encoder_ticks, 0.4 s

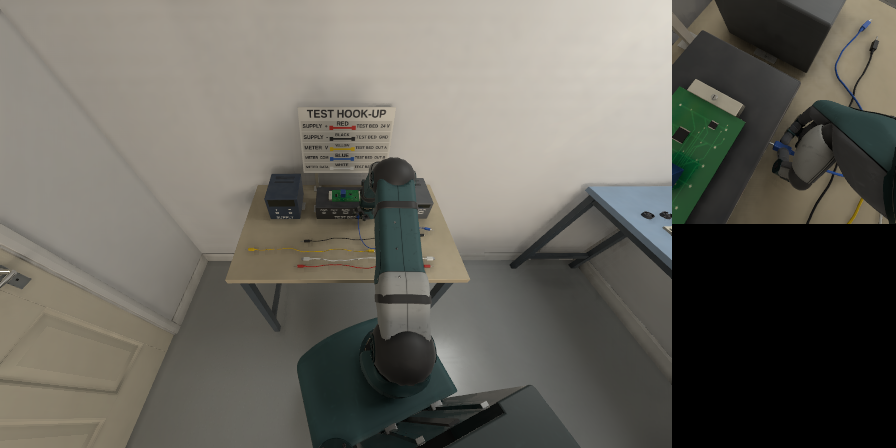R joints 21 58 84 23 101, 662 -196 42, 50 44 -74, -27 -74 -62, 0, tips 15 35 106, 18 56 109, 6 45 63. Torso joints 742. Base. Head -20 50. Camera 10 148 840, 61 -22 -76, -34 -94 0
2285,2712,3003,2311,3194,0,15,35,106,18,56,109,6,45,63,742,0,0,2048,1821,2612

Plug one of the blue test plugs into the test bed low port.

2285,2731,2959,2334,3194,0,20,50,98,22,41,99,6,45,63,742,0,0,2048,1821,2612
